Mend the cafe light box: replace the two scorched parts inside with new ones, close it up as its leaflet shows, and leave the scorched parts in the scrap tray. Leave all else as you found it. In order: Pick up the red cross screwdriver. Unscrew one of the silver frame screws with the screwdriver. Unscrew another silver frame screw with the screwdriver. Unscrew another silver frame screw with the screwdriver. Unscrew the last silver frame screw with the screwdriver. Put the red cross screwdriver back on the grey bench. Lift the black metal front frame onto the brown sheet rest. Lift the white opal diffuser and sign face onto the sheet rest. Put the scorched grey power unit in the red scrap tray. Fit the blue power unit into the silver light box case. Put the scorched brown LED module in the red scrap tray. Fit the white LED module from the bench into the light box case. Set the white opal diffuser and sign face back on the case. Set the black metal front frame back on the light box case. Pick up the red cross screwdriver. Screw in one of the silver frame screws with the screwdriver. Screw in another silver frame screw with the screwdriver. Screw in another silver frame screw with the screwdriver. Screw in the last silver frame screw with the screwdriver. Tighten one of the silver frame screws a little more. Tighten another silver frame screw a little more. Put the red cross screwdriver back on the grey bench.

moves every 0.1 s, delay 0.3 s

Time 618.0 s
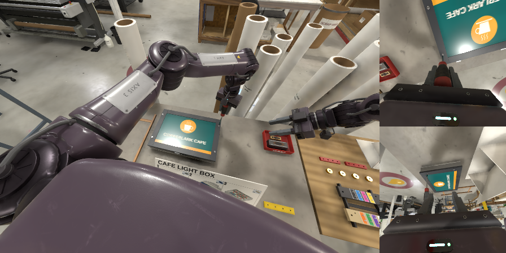C558 R584616322432570522469499405047e625554231 L546637362499600501411499546029e484547324 E523557

L497499499500498500500
hold
hold
hold
L498500497
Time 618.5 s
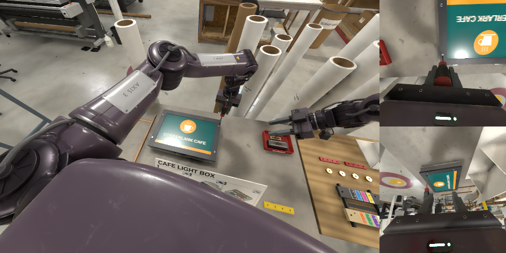C558 R584617322432570522469499405047e625554231 L546638362500600500406500535029e484548325 E523557

L498501498
L497502498
L497503498
L498503499
L499502499
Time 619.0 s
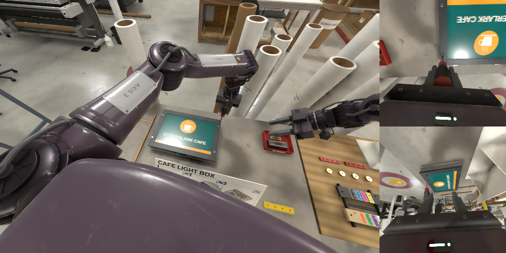C558 R584617322432570522469499405047e625554231 L546639362500600501406500535029e484549325 E523557

L499502499501501499500
L498502499500505499500
L498502499500509499500
L498502499500516499500
L498502499500524499500
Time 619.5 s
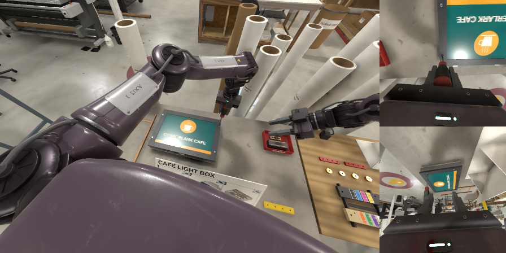C558 R585617322432570522469499405047e625554232 L546640362499600500407499536029e485550325 E523557

L499502499500533499500
L499502499500539500500
L499502499500545500500
L499502499500550499500e504491497
L499502499500552499500
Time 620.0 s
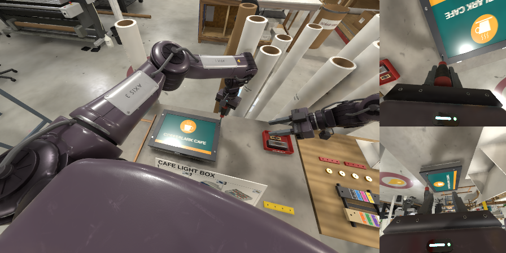C558 R585617323432570522469499405047e626554232 L546640362499600500437500578029e486547324 E523557

L499502499501553499500e503499498
L499502499501553499500
L499502499500552499500e503504499
L499502499500552499500e503508499
Re499500504 L499502498500552499500e503506499
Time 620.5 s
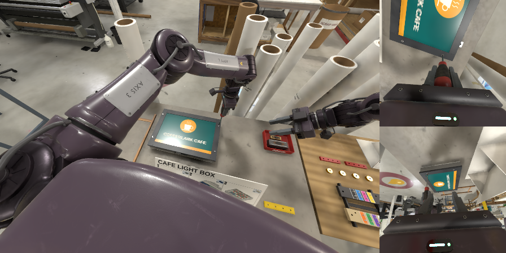C558 R585616323432570522469499405047e625554232 L546640362499600500519500598029e487543323 E523557

L499502498500552499500e502504499
L499502497500552499500e502504499
L499502497500552499500e502504499
L499502498500552499500
L499502498500552499500e502503499
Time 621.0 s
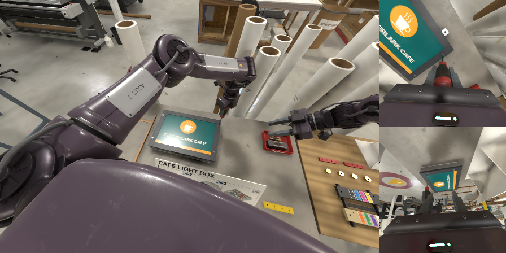C558 R585617323432570522469499405047e625555232 L546641362499600500595501530029e487544323 E523557

L499502498500552499500e501506499
L499502498499552499500e501505499
Re499498504 L498502498499553499500e501505500
L499502497500553499500e502504500
L498502498500551499500e502504500
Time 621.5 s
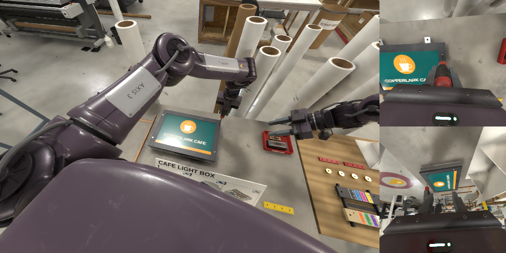C558 R585616322432571522469499405047e626554232 L546639362499600500578501438029e487542323 E523557

Re499503504 L498502498499547499500
L498502499499542499500e501505499
L498502498500535499500
L498502498500528499500
L498502499499520499500e503506499
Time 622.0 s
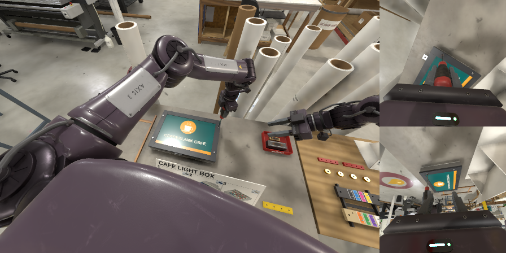C558 R585617322432571522469499405047e626555232 L546640362499600500498500400029e486543323 E523557

L498502498500513500500
L498502498500506499500
hold
hold
hold
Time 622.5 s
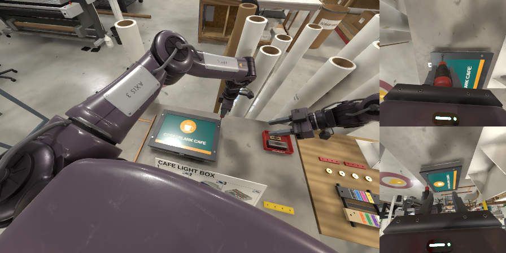C558 R585617323432570522469499405047e625555232 L546641362499600501465500406029e486543323 E523557

L499500498
L499497498500500500500
L499494498
L498491498
L497493499500495499500
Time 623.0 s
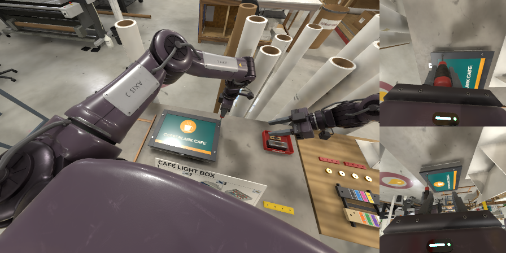C558 R585617322432570522469499405047e625555231 L546640361499600501465500406029e486542323 E523557

L497497499500490500500
L497499498500483500500
L498500498500477500500
L498500499500469500500
L499499498500461499500
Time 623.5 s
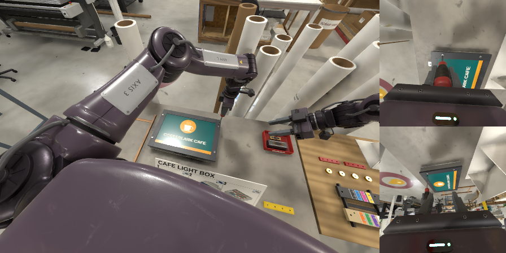C558 R584617322432570522469499405047e625555231 L546638361500600500479500402029e485542324 E523557

L498499498500455499500
L497499499500451500500
L498499499500449500500
L499499499500449500500e508507496
L498499499500449500500e507502496
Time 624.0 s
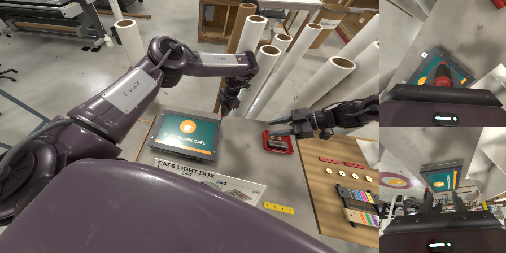C558 R584617322432570522469499405047e625555231 L546638362500600500561500421029e484547325 E523557

L498498499500449500500e506501497
Re499499505 L497499499500448500500e506501497
L497499499500448500500
L497499499500448500500e506502497
L496501498500449500500e505500497
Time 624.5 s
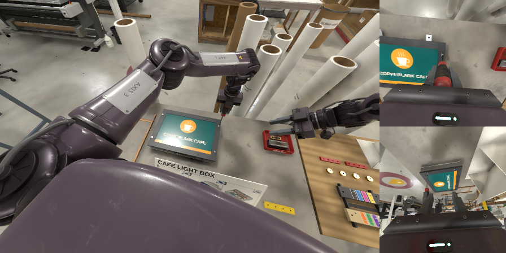C558 R584616322432570522469499405047e625554231 L546637362500600500600500496029e484547324 E523557

L497498499500449500500e505501497
L497498499500449500500
L497499499500449500500e505504497
Re499496506 L497499499500448500500e505500497
L497499498500448500500e505502498
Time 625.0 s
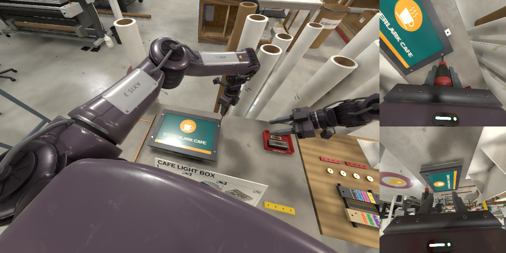C558 R584615322432570522469499405047e625554231 L546636362500600500559500581029e485547324 E523557

L496499498500448500500e504502498
L496500498500449500500e504502498
L497498499500450500500e505501498
L497499498500453500500
L498499498500458500500e505502498
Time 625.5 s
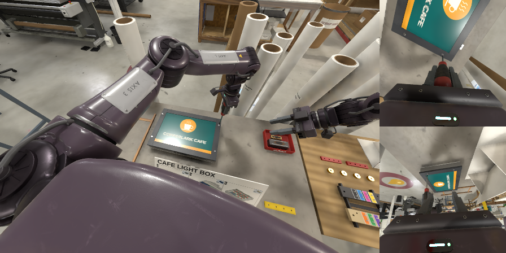C558 R584614322432570522469499405047e626553231 L546636362500600500456500590029e484546324 E523557

Re498496506 L497499498500465500500
L497499498500472500500
L497500498500480499500
L497501497500488500500
L497498498500494500500
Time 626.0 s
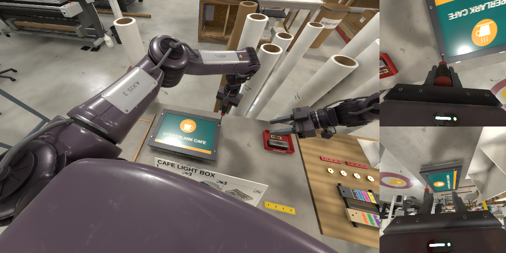C558 R584616322432570522469499405047e625554231 L546638362500600500410500543029e484547324 E523557

hold
hold
hold
L498500499
L498502499
L497503499
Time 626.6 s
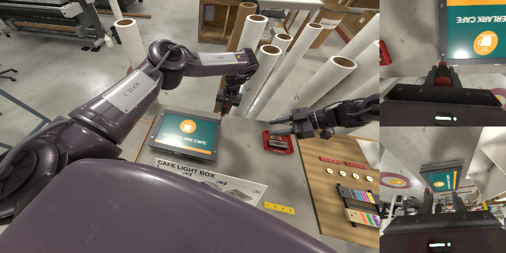C558 R584616322432570522469499405047e625554231 L546637362500600500406500535029e484548325 E523557

L497503499
L497503498
L498503498
L498503498
L498502498
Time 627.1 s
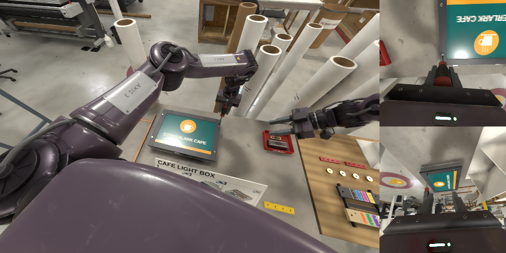C558 R584616322432570522469499405047e625554231 L546639362500600500406500535029e484549324 E523557

L498502498501504499500
L498502499500510499500
L498502500500517500500
L499502500500524500500
L498502500500532500500
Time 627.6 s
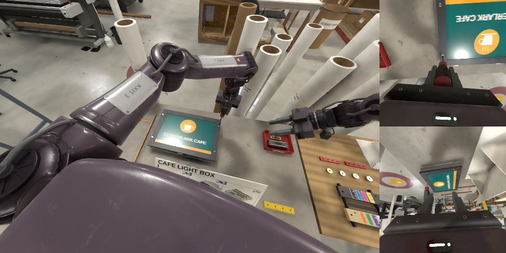C558 R585616323432570522469499405047e626554232 L546640362500600500411500545029e485549325 E523557

L498502499501539499500
L499502499501545499500
L499502500501550500500
L499502499501552500500
L499502499501552499500
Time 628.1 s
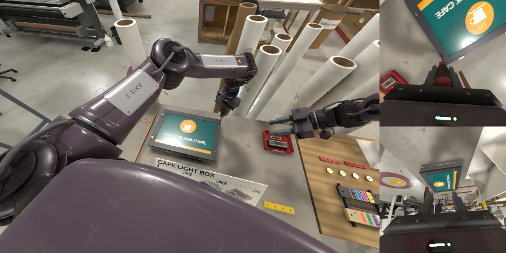C558 R585616323432570522469499405047e626554232 L546640362500600500452500588029e485546324 E523557

L499502499500552499500e504502498
Re499500504 L500502499500552500500e505506498
L500502499501552499500e504505498
Re499502504 L499502499501553499500e502505499
L499502499500552499500
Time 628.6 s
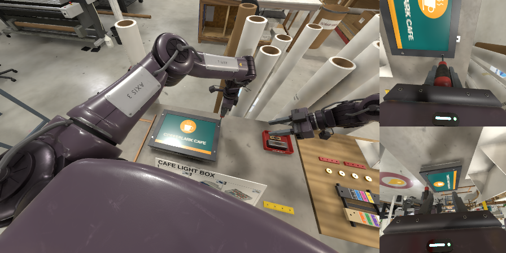C558 R585617323432570522469499405047e626554232 L546640362499600499546501589029e487544323 E523557

L499502499500552499500e501504499
Re499500504 L499502499500552499500e501505500
L499502499500552499500e501504500
L499502498500552499500e501502500
L499502497501552499500e500503500
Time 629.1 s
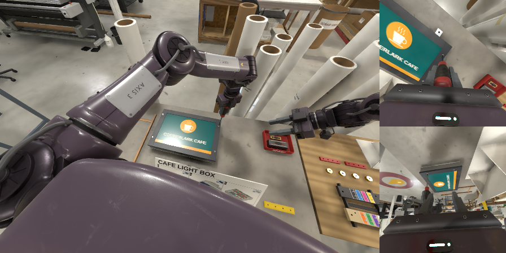C558 R585616323432570522469499405047e625554232 L546640362499600499600501501029e487543323 E523557

Re499496505 L499502498500551499500e501503500
L498502498499551499500e501504500
L498502498499552499500e501502500
L498502498500551499500e501503500
L498502498500547499500e502504500
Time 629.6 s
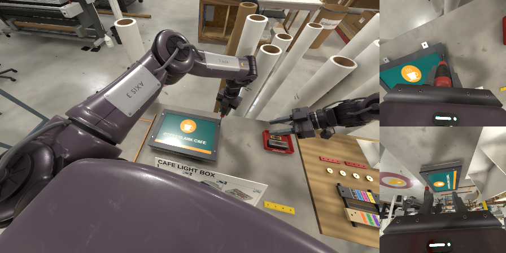C558 R585616323432570522469499405047e626554232 L546640362499600500564501423029e487542323 E523557

Re499501505 L498502498499542499500
L498502498499535499500e502505499
L499502498500528499500
L498502499500520499500e502506499
Re499501504 L498502499500513499500
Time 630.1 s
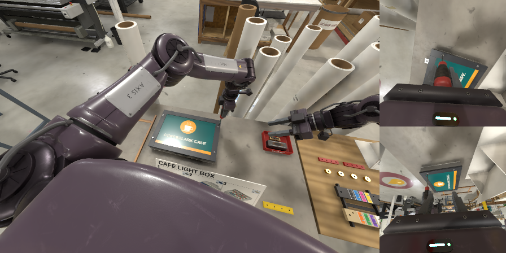C558 R585618323432570522469499405047e625555232 L546641362499600500481500402029e486544323 E523557

L498502499499506499500
hold
hold
hold
L498500498
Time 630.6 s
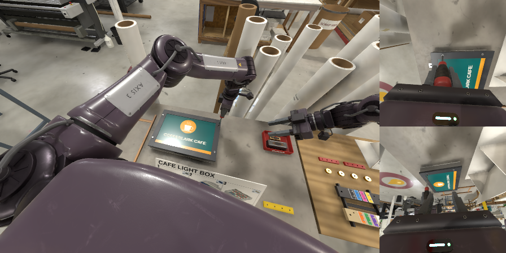C558 R585617323432570522469499405047e625555232 L546641362499600500464500407029e486545324 E523557

L499498498
L499495498
L498492498500499499500
L498493498500495499500
L497497498500490500500
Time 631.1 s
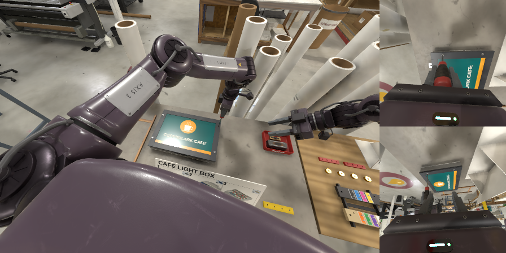C558 R585618322432570522469499405047e625555231 L546641362499600500464499407029e486545323 E523557

L498499498500483500500
L498499499500476500500
L498499499500468500500
L498499499500462500500
L498499499500456500500
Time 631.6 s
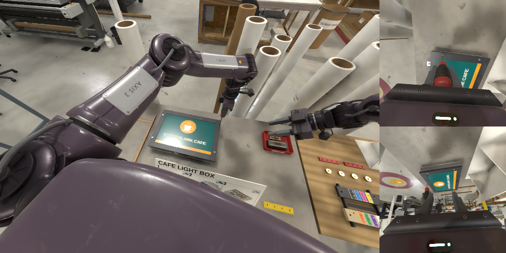C558 R585618322432570522469499405047e625555231 L546639362500600500489500401029e485545324 E523557

L498499498500451500500
L497500498500449500500e506506497
L497500498500449500500e506501497
L498499499501449500500e506501496
L498499499501448500500e507502496
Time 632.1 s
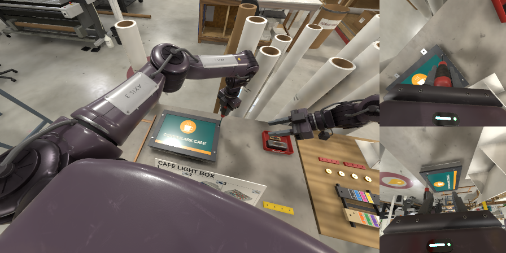C558 R584618322432570522469499405047e625555231 L546640362500600499568500427029e485550324 E523557

Re499501505 L498498499500448500500e507502496
L497499498500449500500e506503497
L497499498500449500500e505504497
L498497500500449499500e506502497
Re499501505 L497500499500449500500e506504497
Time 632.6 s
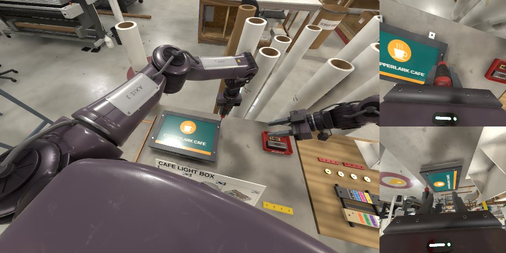C558 R584618322432570522469499405047e625555231 L547639362500600500597500525029e485549324 E523557

L496500499500448500500e506502497
Re499503505 L497499498500448500500e505502497
L497498499500449500500e505501497
Re499502505 L496500497500449500500e504504497
L497497499500448500500e504502498
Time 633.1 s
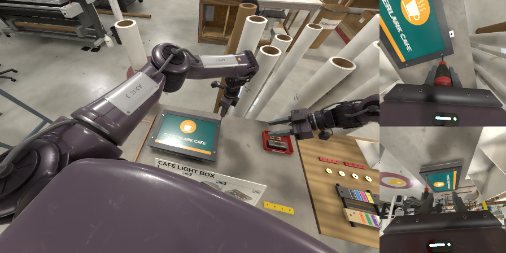C558 R585617322432570522469499405047e625555231 L546639363500600501541499591029e485549324 E523557

Re498496506 L496499499500448499500e505501497
L496501497500449500500
L496498498500453500500e504502498
Re499502505 L496501496500458500500
L497498498500465499500
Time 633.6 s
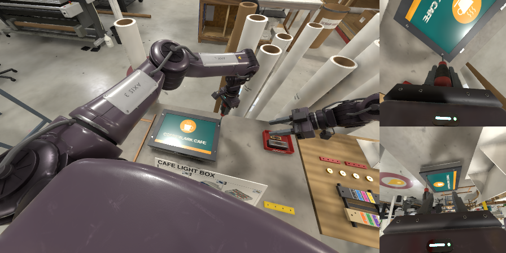C558 R584617322432570522469499405047e625554231 L546639362500600500440500580029e485549324 E523557

L498499498500472499500e505501498
L497501498500481500500
L498498498500488500500
L497499498500494500500
L497498499500498500500
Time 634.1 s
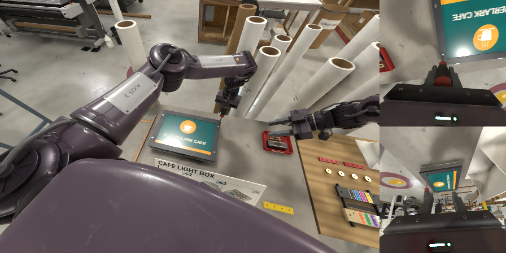C558 R584618322432570522469499405047e625555231 L546640362500600500409500540029e484550325 E523557

hold
L498499498
hold
L498500498
L497501499
L497502499
L497503498
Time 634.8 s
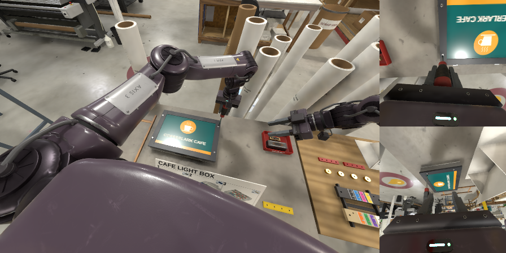C558 R584618322432570522469499405047e625555231 L546640362500600500406500535029e484550324 E523557

L497504497
L497503498
L498503499
L498503499
L498503499501504500500
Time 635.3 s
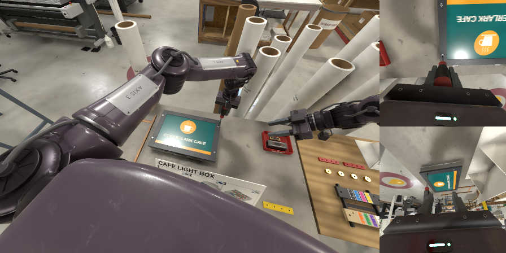C558 R585618322432570522469499405047e625555231 L546642362499600500406500535029e485551324 E523557

L498503499500510500500
L498503499500517499500
L498503499501524499500
L498503499501532500500
L499503500500539500500
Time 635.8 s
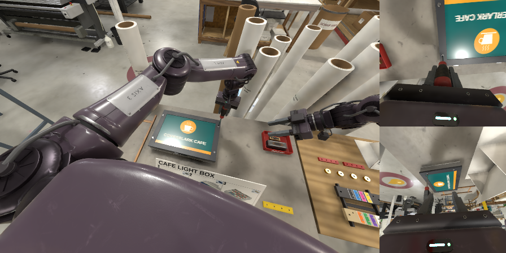C558 R585618323432570522469499405047e625555232 L546642362500600500412500548029e485551324 E523557

L499503500500545500500e506493496
L499503499501550499500
L499503499501552499500
L499503500501552500500e506501497
L499503499501553500500
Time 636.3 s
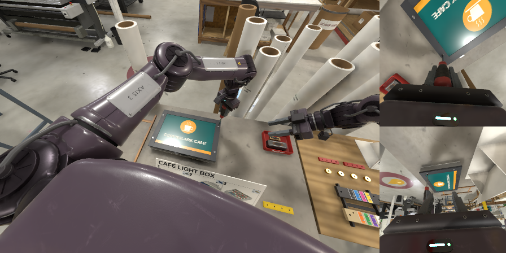C558 R585616323432571522469499405047e626555232 L546640363500600499461500592029e486544324 E523557

L499503499501553499500e504504499
Re499498505 L499503499501552499500e503507499
L499503499500552499500e503505499
L500503499501552499500e502504499
L500503498501552499500e502505499
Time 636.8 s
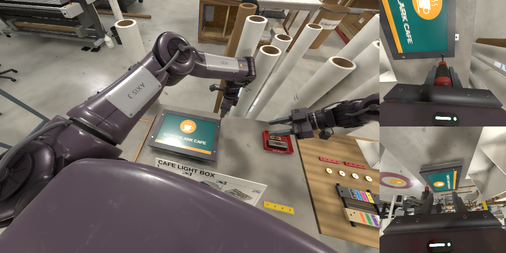C558 R585618323432570522469499405047e625556232 L546643362499600500555501584029e487546323 E523557

L500503499500552499500e502504499
Re499499504 L499503499500553499500e501504500
L499503498501553499500
L499503499500552498500e500502500
L498503498500552499500e500506501
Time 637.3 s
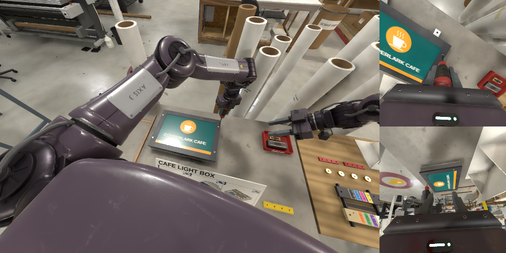C558 R585616323432570522469499405047e626555232 L546640363499600499600501501029e488543323 E523557

L499503498500552499500e500506500
Re499501504 L498503499500552499500
L498503498500551499500e501504500
Re499497504 L498503498500548499500
L498503499499543499500e502506499
